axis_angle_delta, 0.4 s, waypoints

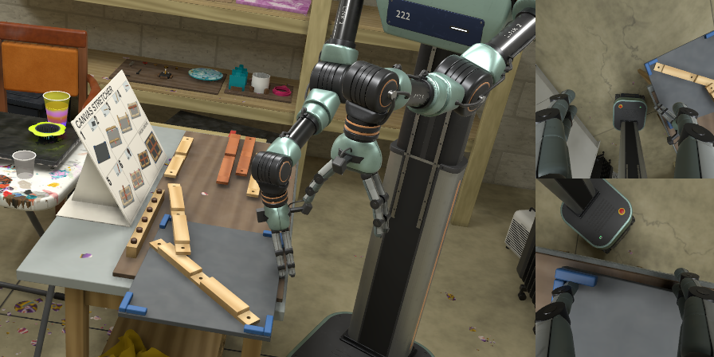R 425 -133 38, -18 15 -97, 72 69 -3, 126, tips 0 -73 146, 12 74 147, -12 74 147. L 640 94 339, 0 0 -100, 0 -100 0, 126, tips 0 75 145, 12 -74 147, -12 -74 147. Base. Camera 1587 484 891, -77 -45 -45, -56 82 13

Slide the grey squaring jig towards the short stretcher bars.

right position: -2.8 -1.2 -0.3; rotation: -0.43 0.71 -0.56 3.1; thumb: 0.0 -1.5 -0.7; index: 0.0 0.0 -0.1; middle: 0.0 0.1 0.0
left position: -0.1 0.0 0.0; rotation: 0.57 -0.80 -0.17 0.1
base: 0.0 0.0 0.0
